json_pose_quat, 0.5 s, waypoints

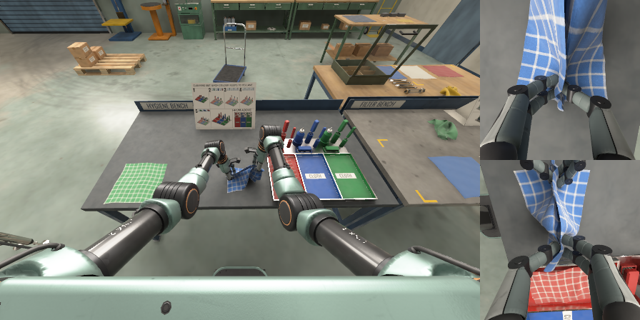R 604 -84 106, 1 15 -99, 100 -2 0, 0, tips 0 -8 145, 12 8 145, -12 8 145. L 601 40 26, -1 -30 -96, -100 -1 1, 0, tips 0 7 144, 12 -9 145, -12 -8 145. Base. Head 0 52. Camera 131 0 774, 61 0 -79, 0 -100 0
{"right": {"position": [0.604, -0.084, 0.106], "rotation": [0.053, -0.711, -0.699, -0.056], "gripper": 0.000, "thumb": [0.000, -0.008, 0.145], "index": [0.012, 0.008, 0.145], "middle": [-0.012, 0.008, 0.145]}, "left": {"position": [0.601, 0.040, 0.026], "rotation": [0.109, 0.702, -0.696, 0.103], "gripper": 0.000, "thumb": [0.000, 0.007, 0.144], "index": [0.012, -0.009, 0.145], "middle": [-0.012, -0.008, 0.145]}, "base": [0.000, 0.000, 0.000], "head": [-0.001, 0.908]}

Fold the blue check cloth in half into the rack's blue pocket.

{"right": {"position": [0.600, -0.079, 0.112], "rotation": [0.064, -0.710, -0.698, -0.062], "thumb": [0.000, -0.004, 0.143], "index": [0.012, 0.003, 0.143], "middle": [-0.012, 0.003, 0.143]}, "left": {"position": [0.599, 0.054, 0.045], "rotation": [0.102, 0.705, -0.697, 0.085], "thumb": [0.000, 0.004, 0.143], "index": [0.012, -0.003, 0.143], "middle": [-0.012, -0.003, 0.143]}, "head": [-0.001, 0.910]}
